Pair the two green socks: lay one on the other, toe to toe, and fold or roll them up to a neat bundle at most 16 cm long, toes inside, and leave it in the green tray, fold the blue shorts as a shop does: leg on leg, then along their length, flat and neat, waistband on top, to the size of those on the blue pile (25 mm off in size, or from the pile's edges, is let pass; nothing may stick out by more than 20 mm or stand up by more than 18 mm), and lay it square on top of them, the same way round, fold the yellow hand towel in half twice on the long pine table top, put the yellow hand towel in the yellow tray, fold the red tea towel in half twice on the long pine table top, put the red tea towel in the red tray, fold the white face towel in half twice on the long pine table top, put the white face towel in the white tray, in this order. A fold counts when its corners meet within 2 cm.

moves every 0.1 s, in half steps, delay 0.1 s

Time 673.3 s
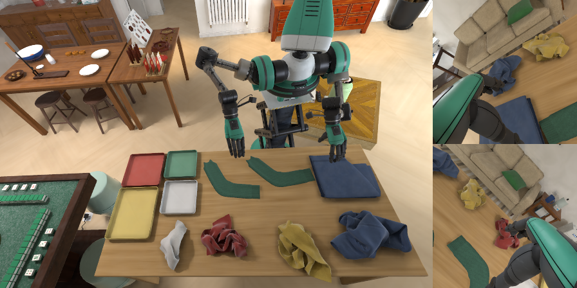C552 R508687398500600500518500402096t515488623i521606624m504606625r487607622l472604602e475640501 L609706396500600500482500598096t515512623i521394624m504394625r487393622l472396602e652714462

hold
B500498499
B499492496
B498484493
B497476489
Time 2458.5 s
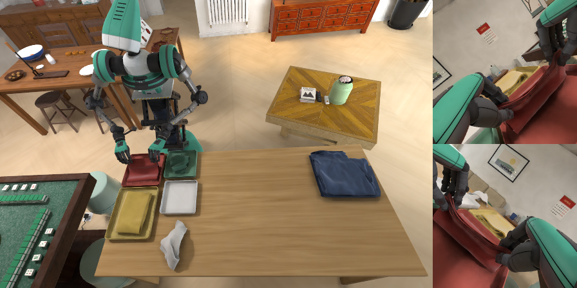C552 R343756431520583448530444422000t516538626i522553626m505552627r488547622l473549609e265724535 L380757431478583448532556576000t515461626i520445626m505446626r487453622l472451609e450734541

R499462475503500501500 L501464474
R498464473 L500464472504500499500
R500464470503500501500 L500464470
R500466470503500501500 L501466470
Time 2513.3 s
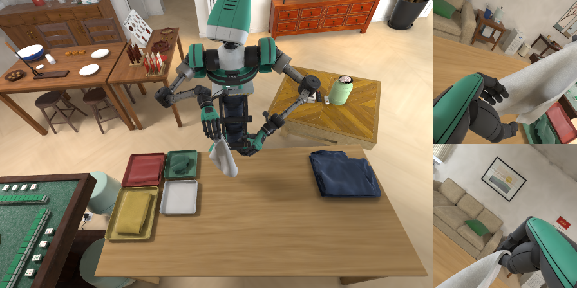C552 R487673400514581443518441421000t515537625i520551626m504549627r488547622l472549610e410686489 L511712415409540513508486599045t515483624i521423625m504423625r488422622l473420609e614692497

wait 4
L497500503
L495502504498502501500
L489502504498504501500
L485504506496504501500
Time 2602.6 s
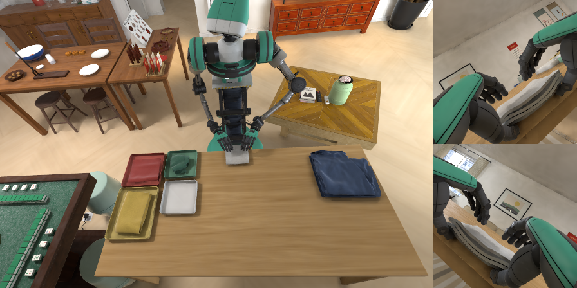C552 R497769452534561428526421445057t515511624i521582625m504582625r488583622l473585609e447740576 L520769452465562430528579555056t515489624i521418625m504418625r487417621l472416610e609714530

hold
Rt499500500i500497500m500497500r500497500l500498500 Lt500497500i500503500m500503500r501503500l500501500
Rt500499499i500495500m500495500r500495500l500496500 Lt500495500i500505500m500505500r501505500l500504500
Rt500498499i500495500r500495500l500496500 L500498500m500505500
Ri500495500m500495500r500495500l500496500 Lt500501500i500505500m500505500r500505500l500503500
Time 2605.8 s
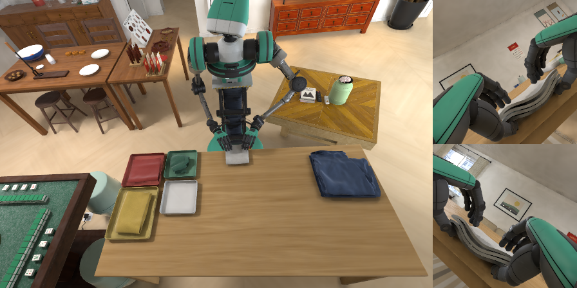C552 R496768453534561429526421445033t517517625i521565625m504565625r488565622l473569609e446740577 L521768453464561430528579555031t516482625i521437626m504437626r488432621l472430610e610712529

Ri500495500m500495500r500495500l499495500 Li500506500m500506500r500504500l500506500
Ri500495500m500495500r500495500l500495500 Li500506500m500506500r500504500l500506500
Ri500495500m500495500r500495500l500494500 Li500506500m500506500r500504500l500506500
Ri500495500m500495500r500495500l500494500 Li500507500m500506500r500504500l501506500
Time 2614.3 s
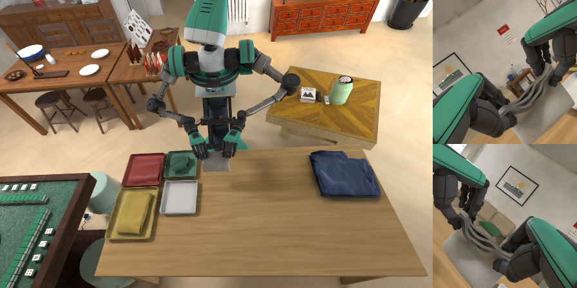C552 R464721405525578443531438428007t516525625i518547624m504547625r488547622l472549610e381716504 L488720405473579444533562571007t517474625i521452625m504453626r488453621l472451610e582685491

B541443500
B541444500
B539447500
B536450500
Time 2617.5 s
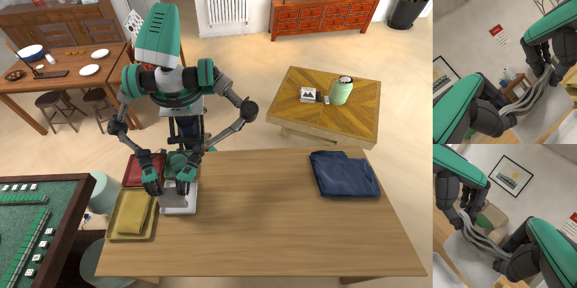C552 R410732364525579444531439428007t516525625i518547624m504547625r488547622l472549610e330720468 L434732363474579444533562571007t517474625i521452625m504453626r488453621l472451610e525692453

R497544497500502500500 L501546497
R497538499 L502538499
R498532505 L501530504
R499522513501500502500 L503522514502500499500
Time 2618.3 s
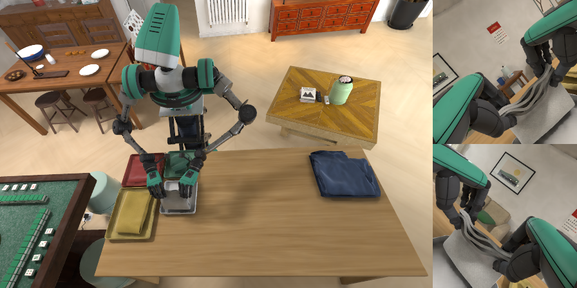C552 R410746368524580444531439427007t516525625i518547624m504547625r488547622l472549610e333725475 L434745367474579445534561572007t517474625i521452625m504453626r488453621l472451610e524698455

R498516529503500503500e489502517 L502518529504498499500
R499518526505500502500e494504517 L503520526503498497500
R499520526e496504517 L503522525503500497500
R498520524503500503500 L502520523504500499500
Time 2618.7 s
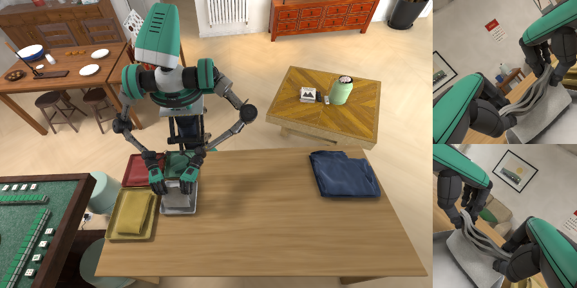C552 R410749374523581446532442425007t516525625i518547624m504547625r488547622l472549610e331726478 L434749373475581447534559573007t517474625i521452625m504453625r488453621l472451610e525699457

R498522522505500502500 L503522525506500498500
R498522522505500502500 L503524525506500498500
R498526522505502502500 L502526523505500496500
R497526520505502502500 L503528518505500496500
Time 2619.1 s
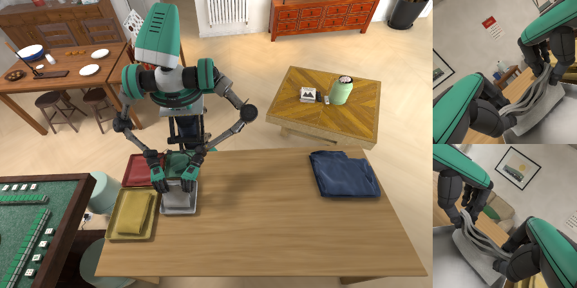C552 R410754379522583449533444424007t516525625i518547624m504547625r488547622l472549610e330727482 L434754378476583449535556575007t517474625i521452625m504453625r488453621l472451610e526701459

R498526518505500502500 L502528516506500498500
R497526516506500504500 L501526515506500498500e499500498
R499526513506500504500 L503524514505500496500
R498526511505500502500 L502524512505500496500
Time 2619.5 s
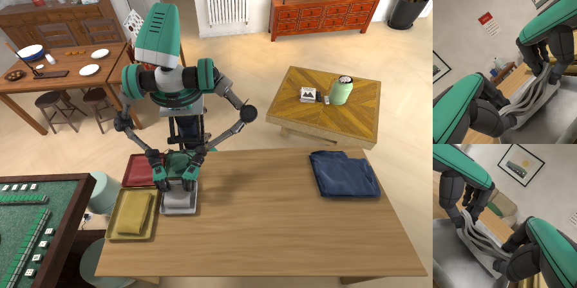C552 R410759383521585452533447422007t516525625i518547624m504547625r488547622l472549610e331728484 L434759382477585452536553577007t517474625i521452625m504453625r488453621l472451610e526702460

R497524510505500502500 L502524510505500496500
R496520508 L503522507
R498516505503500503500 L502516506504498499500
R497512503 L503512503504498499500
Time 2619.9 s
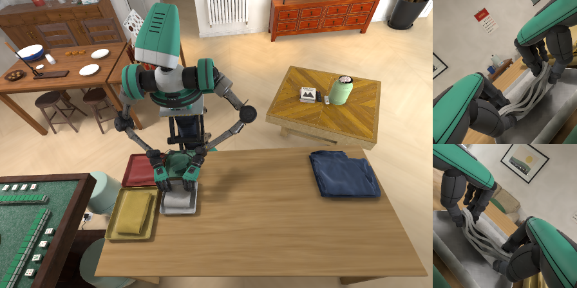C552 R410764385520587454534450420007t517525625i518547624m504547625r488547622l472549610e331729486 L434764384479586454537550578007t517474625i521452625m504453625r488453621l472451610e525703460

R498508501 L503508503
hold
hold
hold
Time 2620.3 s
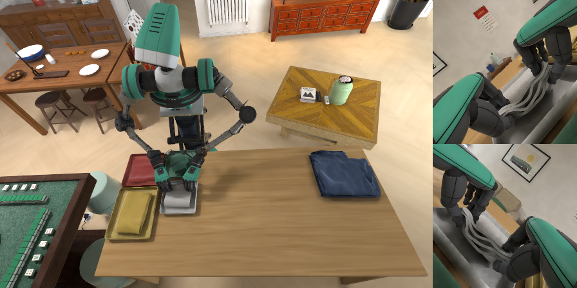C552 R410766385519587455534451420007t517525625i518546624m504547625r488547622l472549610e332729486 L434766385479587455536549579007t517474625i521453625m504453625r488453621l472451610e525704460

L504502499
R497502499 L503502497
R499502496500500500500 L505502496498500501500
R498504494497500499500 L504502494
R499504492 L505502492497500499500
R499504492497502499500 L505502490496500500500
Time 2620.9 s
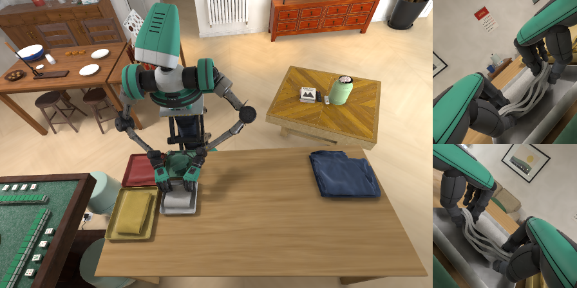C552 R411766385520587454534450420007t517525625i518546624m504547625r488547622l472549610e332729486 L434766384478586455536550579007t517474625i521453625m504453625r488453621l472451610e525704460

R499502492496500500500 L505504492496500501500
R499504492496500500500 L506504493496500501500
L505502496
R499504496 L503502497
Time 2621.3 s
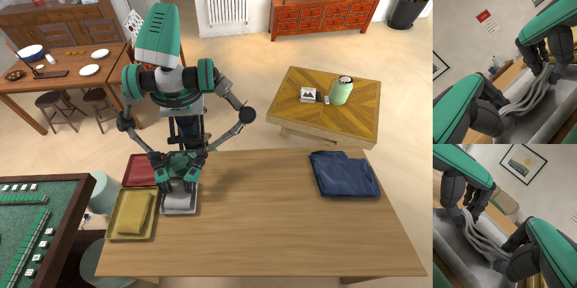C552 R411766383521585452534447422007t517525625i518547624m504547625r488547622l472549610e334730486 L435766382477585452536553577007t517474625i521453625m504453625r488453621l472451610e524705461

R497502499500500500500
R497502499
hold
hold
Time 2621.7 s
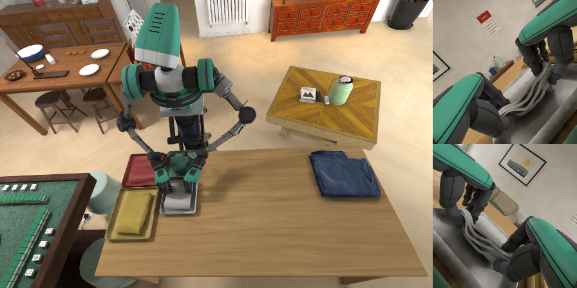C552 R411766383521585451533447422007t517525625i518547624m504547625r488547622l472549610e334730486 L435766382477585452536553577007t517474625i521453625m504453625r488453621l472451610e524705461

Rr500501500
Rt500518495i502496498m500502499r499507501l499505501 Lt500482495i500503499m500498499r499493501l498494501
Rt499505498i502513502m500513500r499521502l498516501 Lt499496498i500486501m500488499r499486501l498484501
Rt498495500i502524502m500523502r499528501l499525500 L501500497t498505499i500475501m500477501r499477501l499476500
Rt498492499i502522500m501519500r500518499l500520499 Lt498509499i499475499m501475500r500482500l501479499
R502500499t498490500i502521498m501517499r501508498l501510499 L498500501t499511500i499479498m501483500r501490499l502488499
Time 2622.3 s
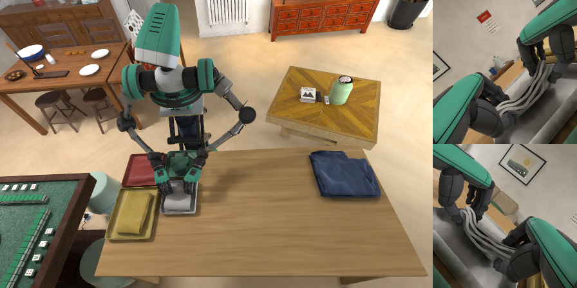C552 R411766383521585451533447422017t517527624i520558626m504559625r486564624l471563611e334730486 L435766382478585452536553577016t516472624i521441626m503442625r487440622l470437611e524705461

Rt499496500i501509499m500508499r501503498l502506499 Lt500505500i500493499r501492499l502494499
Rt500499500i500503500 Lt500501500m500499500
Li500503501
R502498499i500498500r500501500 L497498499
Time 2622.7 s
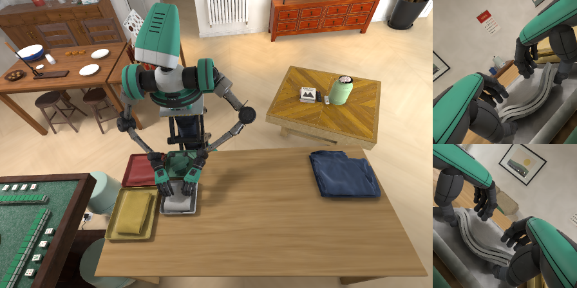C552 R411767382521585451533447422042t515518624i521576625m504575625r487574621l473575609e334730486 L435766382478585452536553577043t515482624i521424625m504425625r488426621l473424609e524705461

R504498499 L496498500
R504498499 L495498498
R504498499
R504498499 L497498499
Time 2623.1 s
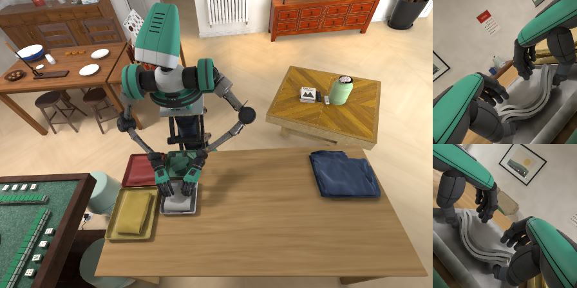C552 R411766382521585451533447422041t515519624i521574625m504575625r487575621l473577609e334731486 L434766381478585452536553577041t515481624i521426625m504426625r488425621l473423609e524705460

L497500499
hold
hold
hold
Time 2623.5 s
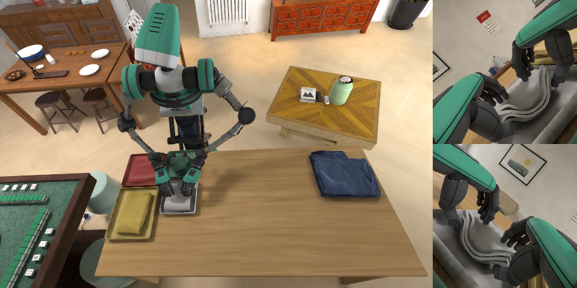C552 R412766382521585451533447422041t515519624i521574625m504575625r487575621l473577609e335731485 L434766381478585452536553577041t515481624i521426625m504426625r488425621l473423609e523706460

R501500502 L501500502
R500500504 L501500504
R498500507503500501500 L500500506502500499500
R497502510505500502500 L502500510506500498500
R498502511508500504500 L503502514507500497500
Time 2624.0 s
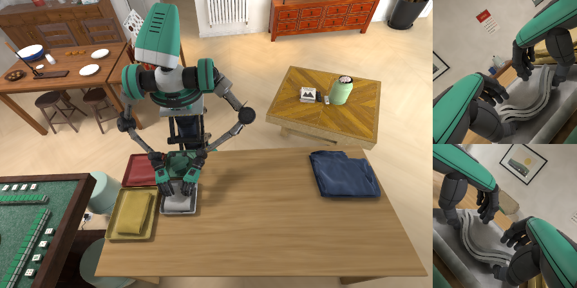C552 R412766383520586453534448421041t515519624i521574625m504575625r487575621l473577609e334730486 L434766382478585453536552577041t515481624i521426625m504426625r488425621l473423609e523705460

R499500513508500504500 L504502516509500497500
R497500516510500505500 L504500516509500495500
R497500516512500504500 L503498514511500494500
R497498516513500506500 L504498516513500495500e504476488
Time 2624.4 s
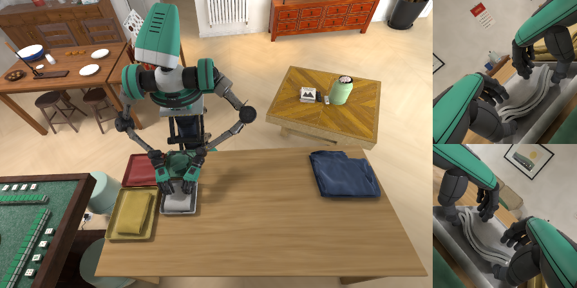C552 R411767386518589458535455418041t515519624i521574625m504575625r487575621l473577609e332729485 L435767386481589458538546581041t515481624i521426625m504426625r488425621l473423609e525703460

R497498516514500508500 L502496516515500494500
R497496516513500506500 L503496514512500493500
R497498514510500503500 L502498512
R497492510 L502494510504500499500
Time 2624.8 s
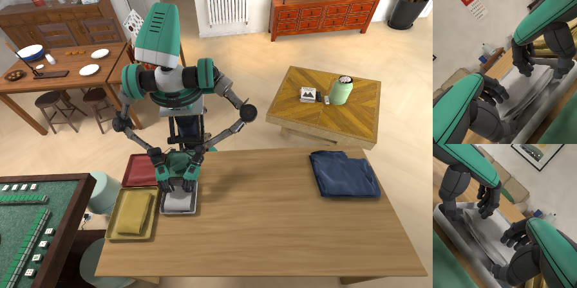C552 R410767390514593467536464414041t515519624i521574625m504575625r487575621l473577609e330727482 L436766389485593467539537584041t515481624i521426625m504426625r488425621l473423609e526699458

R498488505503500501500e491492493 L500488506504500499500
R500484504e490492491 L501484504
R500482504 L501482504502500499500
R499482503 L501482504
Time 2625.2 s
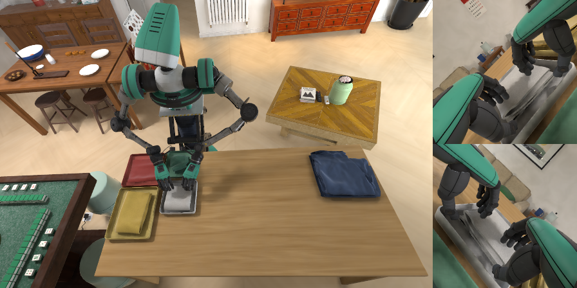C552 R410764391514594468537465414041t515519624i521574625m504575625r487575621l473577609e328725481 L436764390485594468540535585041t515481624i521426625m504426625r488425621l473423609e527697457

R498482501 L499482503
R499486503 L501486502
R498492501 L500492500
R500496500 L500496500
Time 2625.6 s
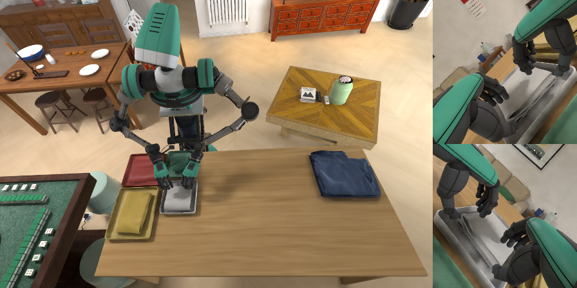C552 R410761392514594468537466414041t515519624i521574625m504575625r487575621l473577609e327724481 L436761391485594469539535585041t515481624i521426625m504426625r488425621l473423609e528696457

hold
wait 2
R500496500 L501496502
R499492503 L501492504
R495484504 L504484505
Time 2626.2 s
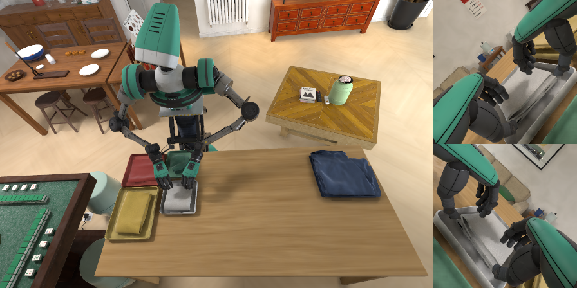C552 R410761392514594468537466414041t515519624i521574625m504575625r487575621l473577609e327724481 L436760391485594469540534585041t515481624i521426625m504426625r488425621l473423609e528695457

R492476507500502500500 L505476507500498500500
R489468511 L505468509
R487464511501502502500 L509464512500498500500
R487464511501502502500 L509464512500498500500
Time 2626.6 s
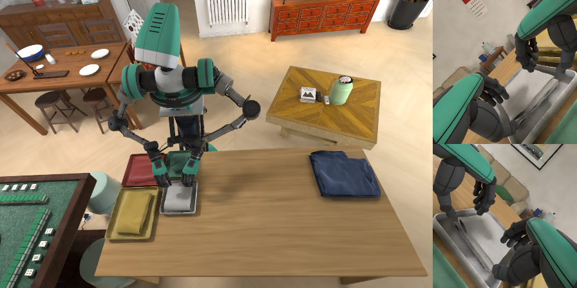C552 R408756393513594468536465413041t515519624i521574625m504575625r487575621l473577609e325723481 L437756392486594469539535585041t515481624i521426625m504426625r488425621l473423609e530693458

R489464511500504500500 L506464511500498500500e511478502
R491468510 L507466508500496500500
R490472508 L505472507
R493480505 L504482505
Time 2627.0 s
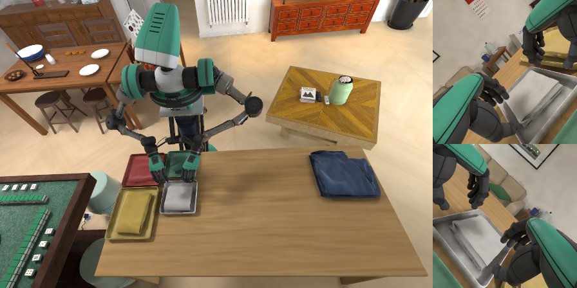C552 R406749396512594468534466413041t515519624i521574625m504575625r487575621l473577609e322721482 L439748394486594468537535586041t515481624i521426625m504426625r488425621l473423609e533689460

R496488501 L501488504
L501494502
hold
hold
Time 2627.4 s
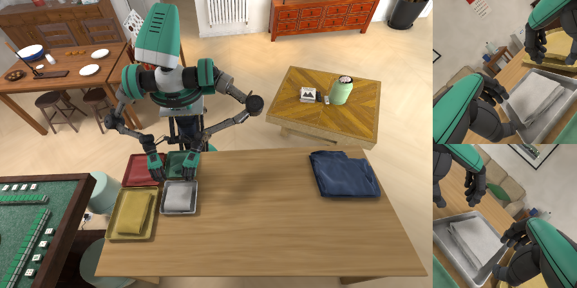C552 R405746396512594468534466413041t515519624i521574625m504575625r487575621l473577609e321720482 L439745395486594468537535586041t515481624i521426625m504426625r488425621l473423609e533688460

R497494503500502500500t500497500i500504500m500503500r500504500l500504500 L502494499500498500500t500503500i500497500m500497500r500497500l500497500
R491488505500504500500t500491500i500509500m500509500r500509500l500510500 L507486502t500508500i500491500m500491500r500491500l500495500
R485476506500506500500t500486500i500514500m500514500r500514500l500514499 L512474504500494500500t500514500i500486500m500486500r500486500l500489500
R479464506500508500500r500512500 L519464506500492500500m500488500l500490500
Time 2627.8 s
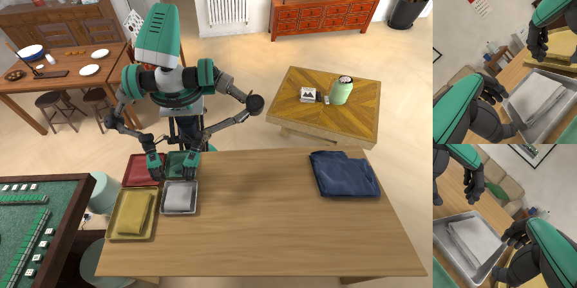C552 R404744397512594468533466412051t515514624i521580625m504580625r487580621l473583609e320720482 L440744395487594468535535587051t515486624i521420626m504420625r488419622l473419609e534688461

R471454509500510500500r500507500 L524456508500490500500
R467448510500512500500 L528450511500488500500
R469452509500512500500e480478497 L526452512500488500500l500498499
R475458507500510500500e483480496 L522460509502490499500
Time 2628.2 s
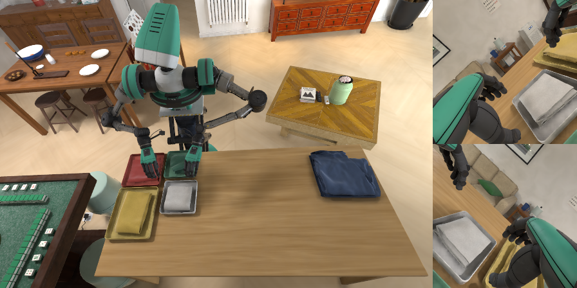C552 R397734398510594467525465410069t515505624i521589625m504589625r487590621l473591608e317717483 L446734397489594467528535589069t515495624i521411625m504411625r488411621l473410609e537684464

R482472504501506502500 L515472505502494499500
R491482503501504502500 L509482501499496498500
R494492502 L503492501
hold
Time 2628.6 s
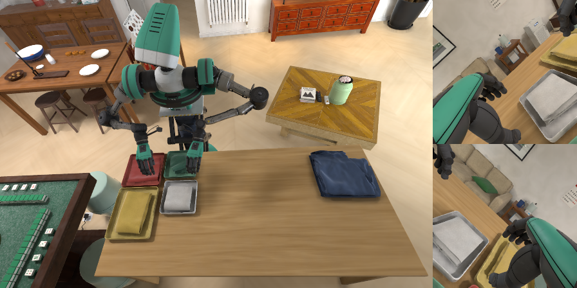C552 R394729400507594467522466409069t515505624i521589625m504589625r487590621l473591608e315714482 L449729398491594467524535591070t515496624i521411625m504411625r488411621l473412609e539681466

hold
hold
B497500500
B488500500
L501498504 B474500500
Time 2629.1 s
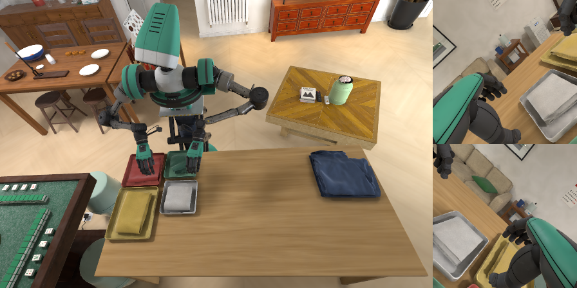C552 R394729400507594467522466408069t515505624i521589625m504589625r487590621l473591608e314714483 L449729398491594467524534591070t515496624i521411625m504411625r488411621l473412609e539681466

R501494508499500498500 B461500500
R500492513 B450500500
B443501499
B439501499
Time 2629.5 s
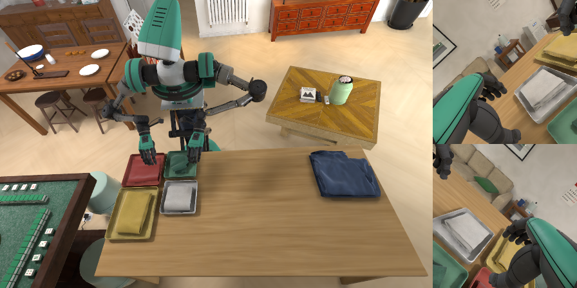C552 R394729418508594467521466408069t515505624i521589625m504589625r487590621l473591608e315714498 L449728417491594467525534591070t515496624i521411625m504411625r488411621l473412609e540681482

B438501500
B440500500
B445500499
B454500499
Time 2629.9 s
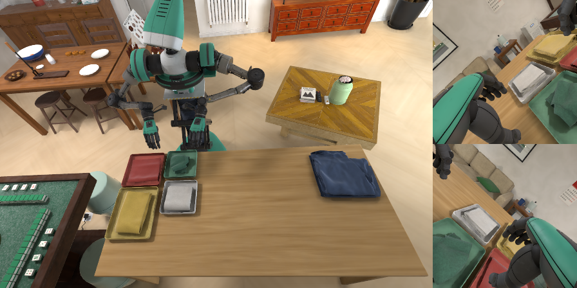C552 R395728444508594467521466408069t515505624i521589625m504589625r487590621l473591608e315714524 L450728443491594466525535590070t515496624i521411625m504411625r488411621l473412609e540681507

B465501500
B479500500
hold
hold
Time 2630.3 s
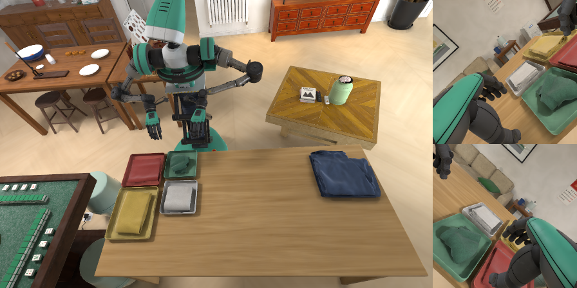C552 R395728458508594466521465409069t515505624i521589625m504589625r487590621l473591608e315714539 L450728456491594466525535590070t515496624i521411625m504411625r488411621l473412609e540681522

hold
R500500500
hold
hold
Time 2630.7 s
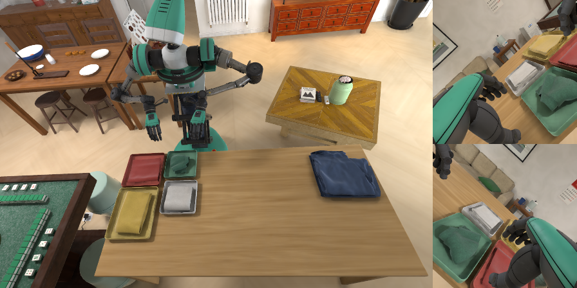C552 R395729456508594467521466408069t515505624i521589625m504589625r487590621l473591608e315714540 L449729455491594467525534591070t515496624i521411625m504411625r488411621l473412609e540681523

hold
hold
hold
hold
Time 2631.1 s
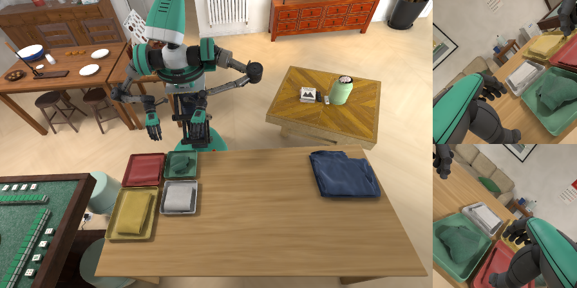C552 R395729456508594467521466408069t515505624i521589625m504589625r487590621l473591608e315714540 L449728455491594467525535591070t515496624i521411625m504411625r488411621l473412609e540681523

hold
hold
hold
hold
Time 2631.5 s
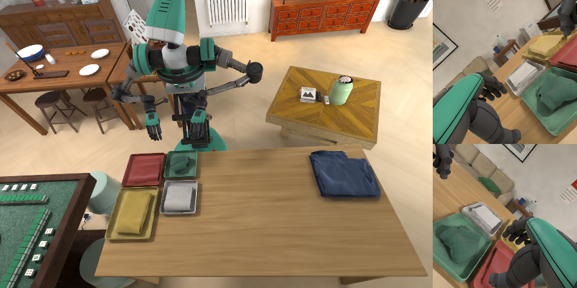C552 R395729457508594467521466408069t515505624i521589625m504589625r487590621l473591608e315714540 L450728455491594467525535591070t515496624i521411625m504411625r488411621l473412609e540681523

hold
hold
hold
hold
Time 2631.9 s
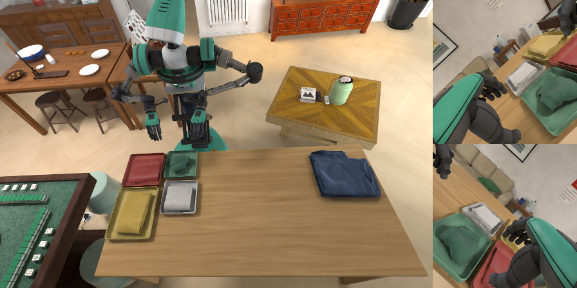C552 R395729457508594467521466408069t515505624i521589625m504589625r487590621l473591608e315714540 L450728455491594467525535591070t515496624i521411625m504411625r488411621l473412609e540681523

hold
hold
hold
hold
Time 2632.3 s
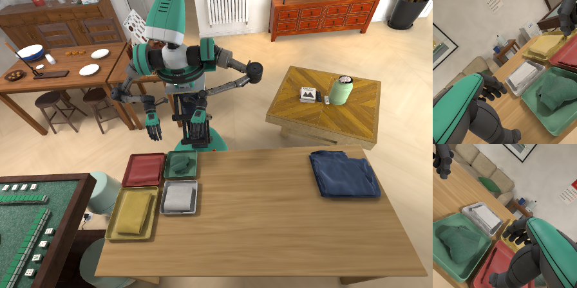C552 R395729457508594467521466408069t515505624i521589625m504589625r487590621l473591608e315714540 L450728455491594467525535591070t515496624i521411625m504411625r488411621l473412609e540681523

done
